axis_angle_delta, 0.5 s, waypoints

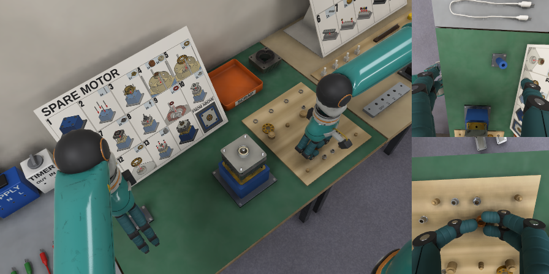R 419 -224 9, 0 1 -100, 24 97 1, 6, tips 0 -13 129, 12 9 130, -12 11 130. L 596 225 172, 0 0 -100, 97 -25 0, 126, tips 0 76 146, 12 -74 147, -12 -74 147. Base. Camera 277 262 778, 44 -36 -82, -75 -65 -11

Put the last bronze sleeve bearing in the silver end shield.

right position: 0.0 0.0 2.2; gripper: 0.2; thumb: 0.0 0.1 -0.1; index: 0.0 -0.1 -0.1; middle: 0.0 -0.3 -0.1
left position: 0.0 0.0 0.0; gripper: 12.6; thumb: 0.0 0.0 0.0; index: 0.0 0.0 0.0; middle: 0.0 0.0 0.0
